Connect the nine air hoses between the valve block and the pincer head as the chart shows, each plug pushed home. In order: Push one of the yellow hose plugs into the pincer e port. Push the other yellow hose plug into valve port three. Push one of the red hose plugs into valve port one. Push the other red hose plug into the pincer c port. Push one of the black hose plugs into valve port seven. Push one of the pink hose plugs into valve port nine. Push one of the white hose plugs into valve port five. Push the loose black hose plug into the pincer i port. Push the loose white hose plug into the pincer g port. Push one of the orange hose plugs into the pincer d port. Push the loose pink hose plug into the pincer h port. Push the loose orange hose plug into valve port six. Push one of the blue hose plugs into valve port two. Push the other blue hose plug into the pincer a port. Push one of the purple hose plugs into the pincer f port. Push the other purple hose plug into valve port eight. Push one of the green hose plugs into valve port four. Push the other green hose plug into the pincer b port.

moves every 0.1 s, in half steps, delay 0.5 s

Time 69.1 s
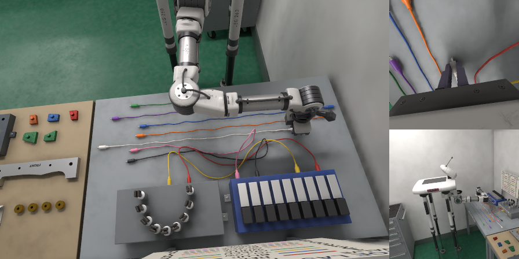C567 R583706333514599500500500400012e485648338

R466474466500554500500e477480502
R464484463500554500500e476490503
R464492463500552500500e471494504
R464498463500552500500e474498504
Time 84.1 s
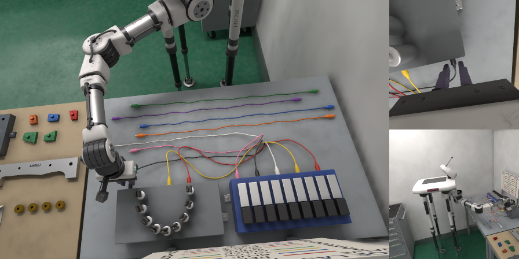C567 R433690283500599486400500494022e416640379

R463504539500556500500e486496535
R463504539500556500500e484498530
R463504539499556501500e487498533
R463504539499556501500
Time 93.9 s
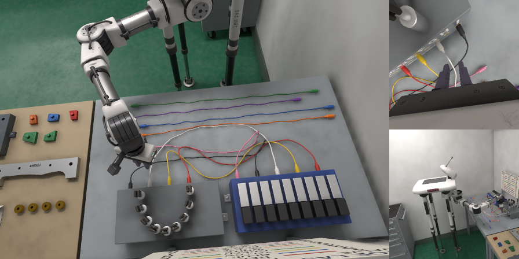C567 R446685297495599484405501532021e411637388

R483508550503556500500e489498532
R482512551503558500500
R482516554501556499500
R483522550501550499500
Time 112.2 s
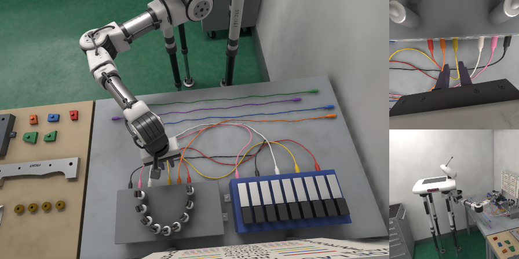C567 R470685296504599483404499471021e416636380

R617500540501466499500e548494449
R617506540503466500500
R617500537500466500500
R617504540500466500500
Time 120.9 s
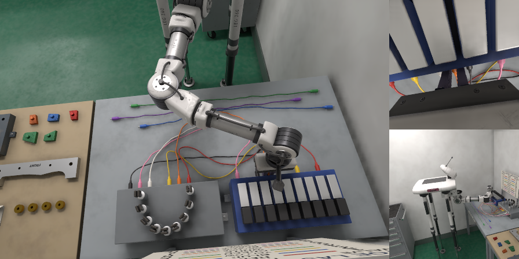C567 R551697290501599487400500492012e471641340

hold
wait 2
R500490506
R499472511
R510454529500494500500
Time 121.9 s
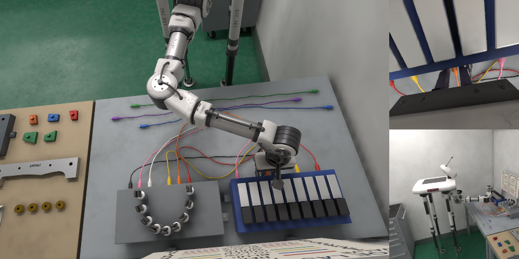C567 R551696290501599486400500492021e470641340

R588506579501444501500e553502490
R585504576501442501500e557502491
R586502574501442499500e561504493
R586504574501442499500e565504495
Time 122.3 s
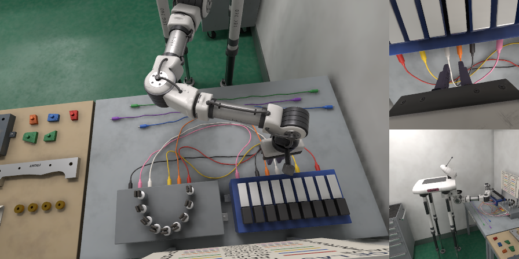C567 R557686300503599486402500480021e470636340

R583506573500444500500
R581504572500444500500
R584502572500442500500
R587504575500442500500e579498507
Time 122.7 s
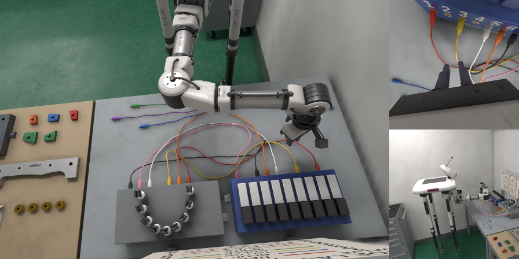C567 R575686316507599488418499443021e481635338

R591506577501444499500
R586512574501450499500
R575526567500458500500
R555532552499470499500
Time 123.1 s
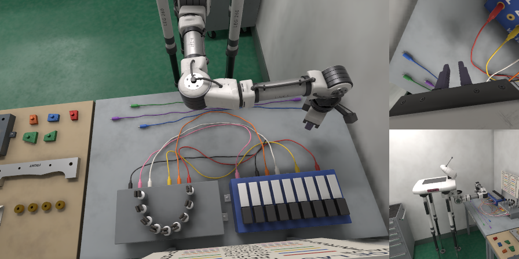C567 R592686332512599493448500414021e496637337

R536530537499484499500
R522522521501494499500e517506506
R511512509501498499500
R504506502
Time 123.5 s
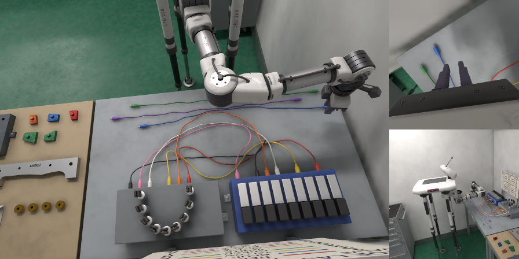C567 R611688348513599498486500401021e513637339

hold
R500500500
hold
hold
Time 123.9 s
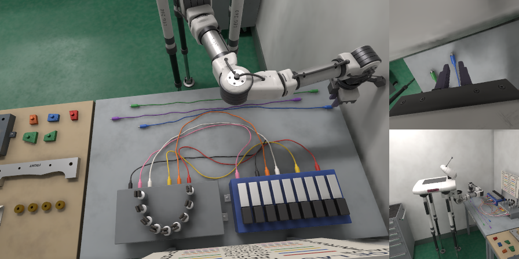C567 R620694356514599500501500400021e522640342

R500512500
R500526500
R497538500
R497542500
R499538501
R500532500
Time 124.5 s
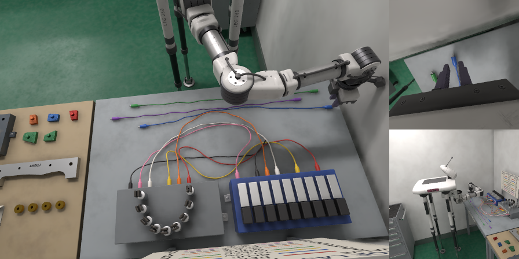C567 R620695356514599500501500400021e523640342

R500520500
R500510500
hold
R500502500500498500478
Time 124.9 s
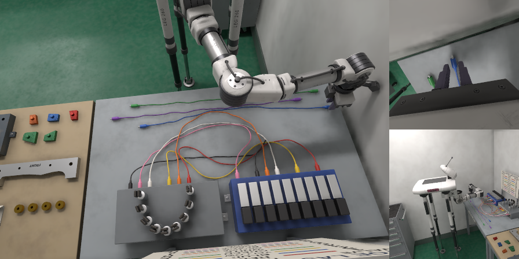C567 R620701356514599500501500400021e522644342

hold
hold
hold
hold
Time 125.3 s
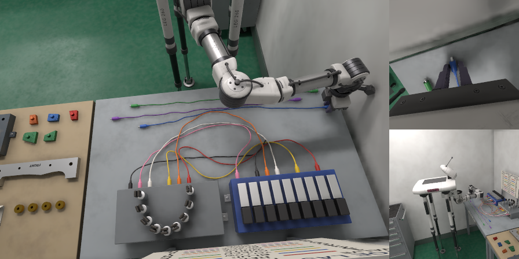C567 R620706356514599500501500400022e522647343

hold
hold
hold
R499484499500502500500
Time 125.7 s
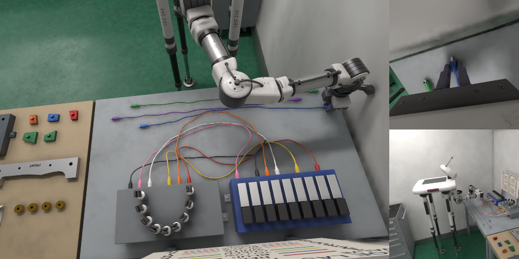C567 R620706356514599500502500400013e522647343

R495464494500508500500e493474495
R485440481500522500500
R476432468500538500500
R463446450501548501500
R455464438500552500500
R449484435500554500500e454488488
R449496435500554500500e455490489
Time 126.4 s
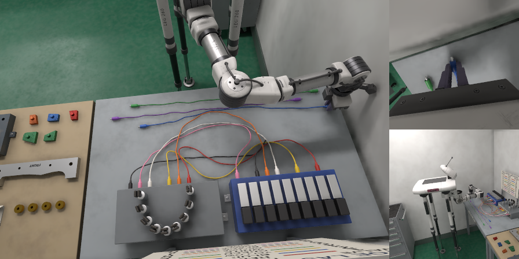C567 R619703356514599500500500400012e522645342

R451502437500554503500e461496492
R452502435499554501500e464498493
R454500437500554500500e465496494
R449502438500554500500e461500495
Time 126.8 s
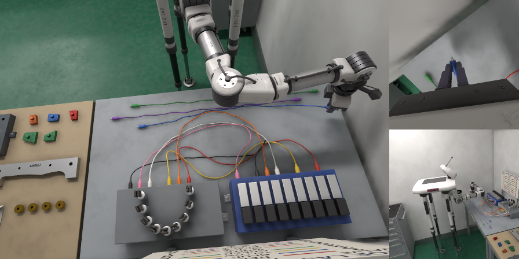C567 R612691346514599496468500405012e515640340

R451498437500554500500e462496497
R449502435500554500500e470500497
R451508428500554500500e472502499
R456510421500552500500
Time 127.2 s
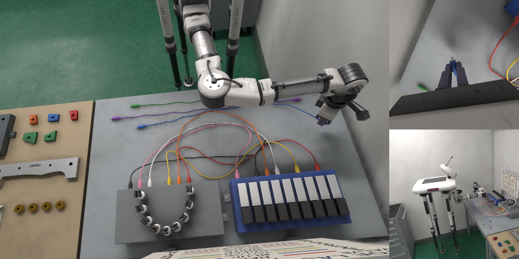C567 R602691333510599491434500425012e506638338

R470516422499546501500
R482520427499536501500
R494520440500520500500
R499516457
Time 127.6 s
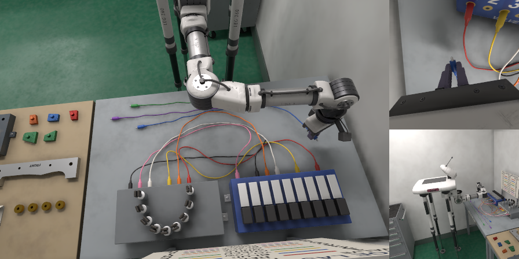C567 R592691320506599488410500456012e498638337

R503508476
R502502490
R500500497
hold
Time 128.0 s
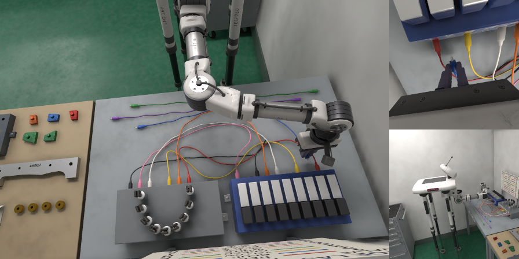C567 R585694303501599486401500489012e497640337

hold
hold
hold
R500500494
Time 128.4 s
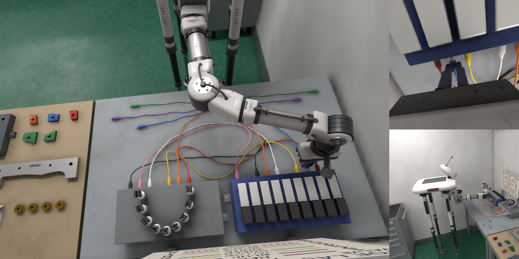C567 R585696297501599487400500492012e499641337

R499500490
R501500486
R502500485
R502500485
R501500483
R501500480
R501500477
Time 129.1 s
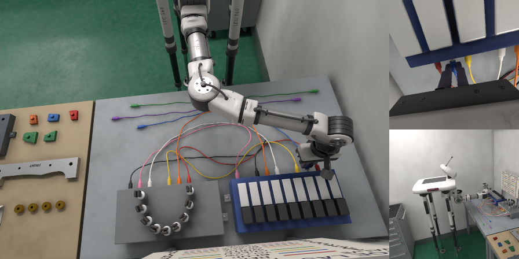C567 R584697296501599486400500492012e500641337

hold
hold
R500500494
R500500503
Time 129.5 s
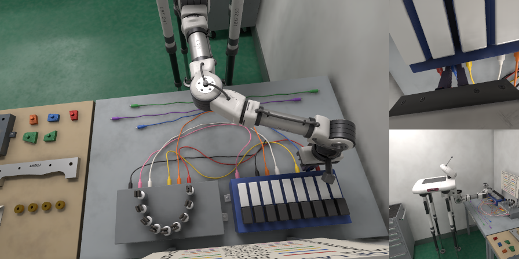C567 R585696294501599487400500491012e502641338

hold
R500500503
hold
R500500503500500500500
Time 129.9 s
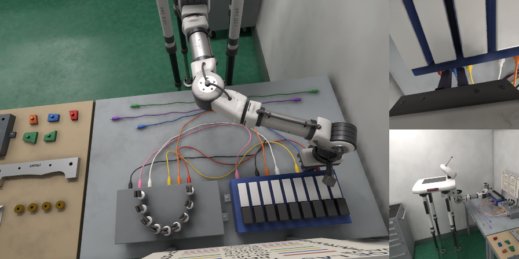C567 R585696293501599488400500491012e503641338

hold
R500500503500500500514
R500500503500500500509
hold
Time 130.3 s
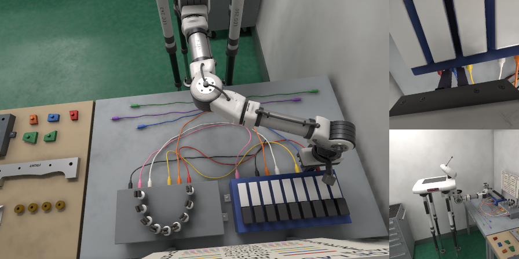C567 R585697293501599486400500492012e501641338

hold
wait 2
R499496501
R500480508
R494462517
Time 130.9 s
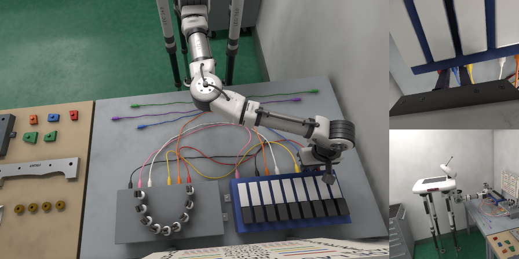C567 R585697293501599486400500491025e501641338

R470448530500506500500
R439444539501514501500
R409462539501522501500e404484501
R389486536500528500500e388494507
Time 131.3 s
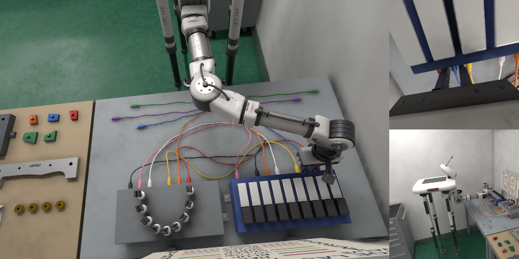C567 R585696294501599486400500492021e501641338

R377502534503532500500e382506515
R374504533503534500500
R372504535501536501500
R374504536501538501500e392512539
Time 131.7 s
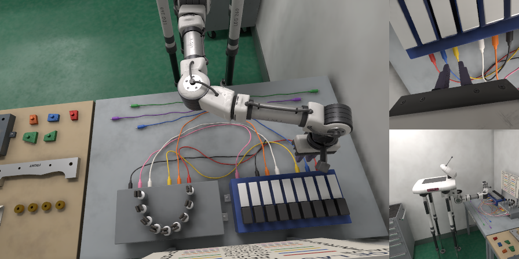C567 R576685300500599486400500498021e493638337

R375502535501538501500e393492546
R377502534500540500500e393472554
R375504535501542499500e393480564
R375504535503542500500e403496569
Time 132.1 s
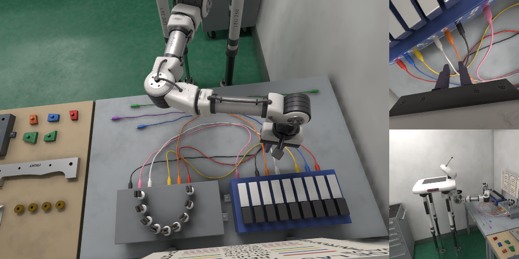C567 R551685307497599486402500521021e469638340

R377502534503540500500e407504576
R377502534501540501500e412504582
R377502534501542501500e416478589
R377502534501540501500
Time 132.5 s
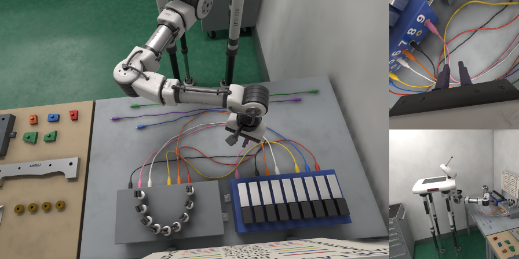C567 R525685315494599487412501547021e446637350

R377502534501540501500
R378504535500538500500
R377502534500536500500
R376502536501534501500
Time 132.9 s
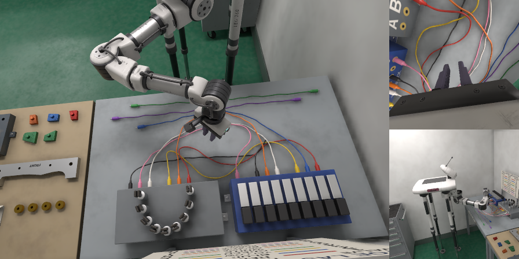C567 R499686322491599490429501571021e426637366

R378504535501534501500e464476606
R381508532500532500500e474474602
R392520530500526500500e481492590
R412532525500520500500
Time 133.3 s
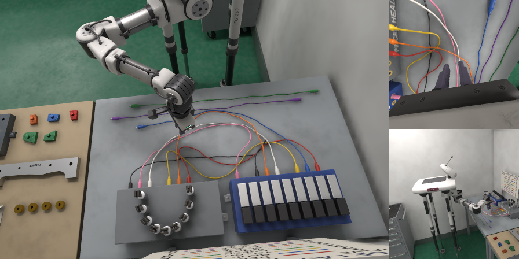C567 R473686329488599493452501588021e411636387

R438532518501512501500
R460528512501508501500
R478518506
R490508501
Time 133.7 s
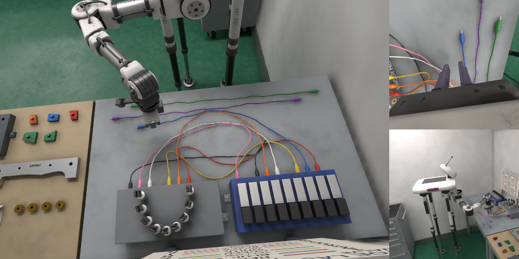C567 R448688336487599496475500597021e404634410

hold
hold
hold
R500514500
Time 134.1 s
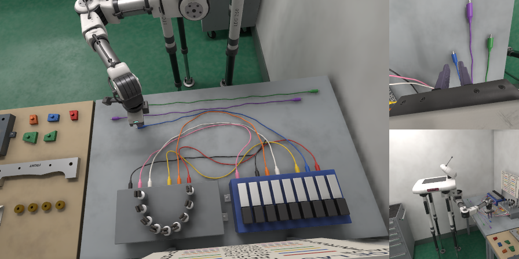C567 R436694340487599498483500599021e402637421

R497528500
R496538498
R496540498
R499538501500498500500
R500532500
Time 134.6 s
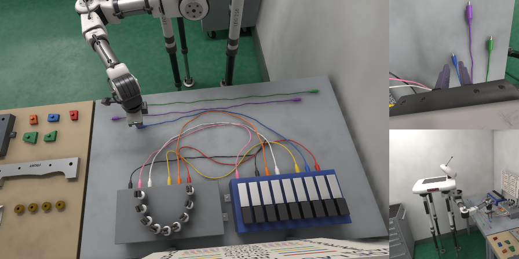C567 R435695340486599498483500599021e402638422

R500522500
hold
R500504500
R500504500500500500479
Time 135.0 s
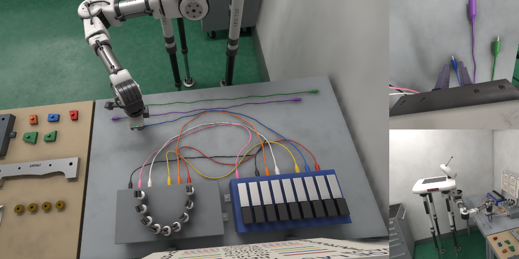C567 R434703340486599498483500599021e402642422

hold
hold
hold
hold
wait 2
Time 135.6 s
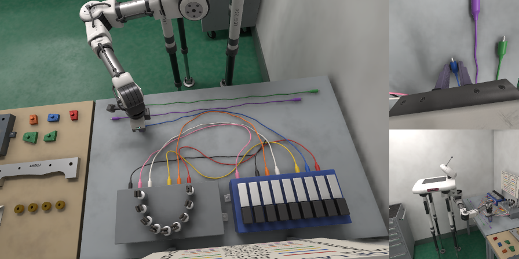C567 R434706340486599497482500598021e402644422

hold
R503486497
R509464495500494500500
R523436487500480500500
R541424477500466500500
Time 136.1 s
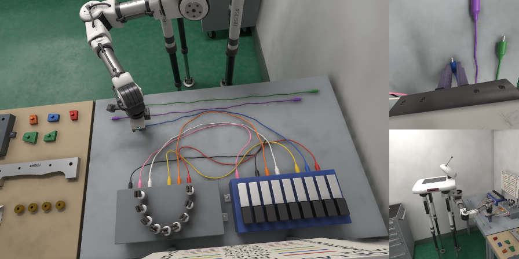C567 R434706340486599498482500598012e402644422

R564440461500456500500e504464442
R585468450500448500500e511476423
R592490446500446500500e517488414
R590498448500444500500
R586502452500444500500
